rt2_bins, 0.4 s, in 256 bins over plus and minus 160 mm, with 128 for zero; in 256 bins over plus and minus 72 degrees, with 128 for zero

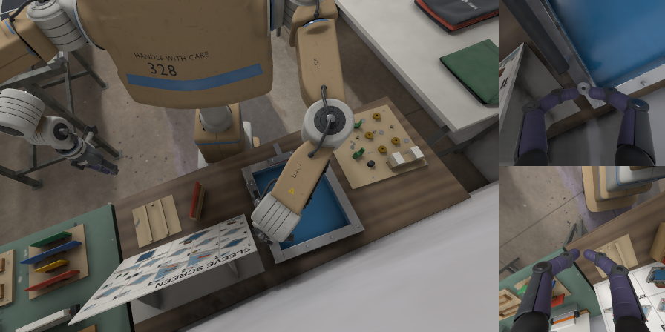R 260 -312 161, 0 0 -100, 20 98 0, 4, tips 0 -11 146, 0 10 146. L 465 181 60, 0 0 -100, 19 98 0, 12, tips 0 17 130, 0 -12 130. Base. Camera 574 165 836, -41 -5 -91, 3 100 -7

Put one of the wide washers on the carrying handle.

0 128 128 128 128 128 128 245 128 128 128 128 128 128 129 127 125 128 128 128 255 128 128 128 128 128 128 128 128 128
